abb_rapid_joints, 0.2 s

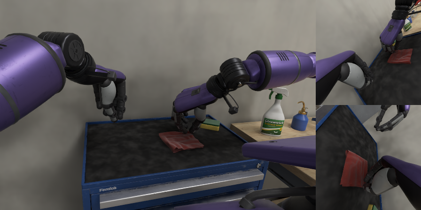R joints 107 8 -98 93 -117 61 -153, 795 138 32, 36 -23 -90, 50 87 -3, 5, tips 27 66 218, 37 97 219, 7 98 220, -22 99 213, -48 103 191. L joints 70 75 -45 112 91 -59 0, 753 470 136, 21 -15 -97, -80 54 -26, 0, tips 25 -73 217, 37 -92 220, 7 -91 219, -22 -92 213, -48 -95 191. Torso joints 391. Camera 12 541 431, 90 -29 -32, -29 -96 5
T_ROB_R: MoveAbsJ [107.3,7.8,-98.1,92.9,-116.8,60.9,-152.9], vmax, fine, tool0;
T_ROB_R: g_MoveTo 5.3;
T_ROB_R: Set_thumb [26.6,65.9,218.0];
T_ROB_R: Set_index [36.6,96.6,218.8];
T_ROB_R: Set_middle [6.6,98.1,219.5];
T_ROB_R: Set_ring [-21.6,99.2,212.6];
T_ROB_R: Set_little [-48.3,102.6,191.0];
T_ROB_L: MoveAbsJ [69.5,75.0,-45.3,111.8,91.0,-58.7,0.2], vmax, fine, tool0;
T_ROB_L: g_MoveTo 0.0;
T_ROB_L: Set_thumb [24.8,-72.6,216.8];
T_ROB_L: Set_index [37.1,-92.0,219.6];
T_ROB_L: Set_middle [6.8,-90.8,219.1];
T_ROB_L: Set_ring [-21.9,-91.8,212.7];
T_ROB_L: Set_little [-48.0,-95.4,190.9];
Set_torso [391.0];

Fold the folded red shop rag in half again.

T_ROB_R: MoveAbsJ [107.6,7.8,-98.0,92.8,-116.2,61.1,-153.3], vmax, fine, tool0;
T_ROB_R: g_MoveTo 6.3;
T_ROB_R: Set_thumb [26.5,66.0,218.0];
T_ROB_R: Set_index [37.1,98.9,219.7];
T_ROB_R: Set_middle [6.6,97.7,219.5];
T_ROB_R: Set_ring [-21.6,98.9,212.6];
T_ROB_R: Set_little [-48.3,102.3,191.0];
T_ROB_L: Set_thumb [26.7,-74.3,216.4];
T_ROB_L: Set_index [37.7,-90.3,219.4];
T_ROB_L: Set_middle [7.1,-90.5,218.9];
